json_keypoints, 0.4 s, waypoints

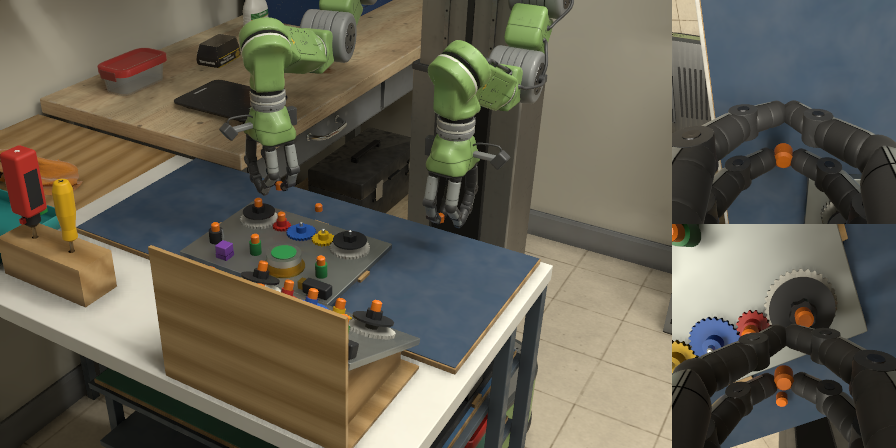R 500 -50 96, -1 -1 -100, -26 -96 1, 0, tips 18 -4 146, 18 7 146, -18 12 146, -18 -12 146. L 392 252 89, 0 0 -100, 99 12 0, 0, tips 19 6 145, 18 -6 145, -18 -12 147, -18 12 146. Base. Camera 1470 883 793, -67 -54 -50, -63 78 -1
{"right": {"points": [501.2, -48.8, 216.2, 503.1, -40.3, 96.1, 497.8, -59.6, 96.3], "thumb": [18.4, -3.9, 146.0], "index": [18.4, 7.0, 146.2], "middle": [-18.4, 11.5, 146.1], "ring": [-18.4, -12.3, 145.8]}, "left": {"points": [392.6, 252.1, 209.1, 402.3, 253.5, 89.1, 382.5, 251.2, 89.2], "thumb": [18.7, 5.5, 145.3], "index": [18.4, -5.7, 145.0], "middle": [-18.4, -12.2, 146.5], "ring": [-18.4, 12.4, 146.4]}, "base": [0.0, 0.0, 0.000]}

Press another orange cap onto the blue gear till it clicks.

{"right": {"points": [517.8, 8.7, 203.9, 520.4, 18.0, 83.8, 515.1, -1.2, 83.9], "thumb": [18.4, 5.7, 141.0], "index": [18.4, -7.0, 139.3], "middle": [-18.4, -3.4, 139.7], "ring": [-18.4, 2.8, 139.6]}, "left": {"points": [401.1, 244.1, 209.3, 411.1, 245.1, 89.3, 391.2, 242.7, 89.3], "thumb": [18.7, -2.6, 141.3], "index": [18.4, 5.3, 139.6], "middle": [-18.4, 4.0, 139.8], "ring": [-18.4, -3.8, 139.7]}}
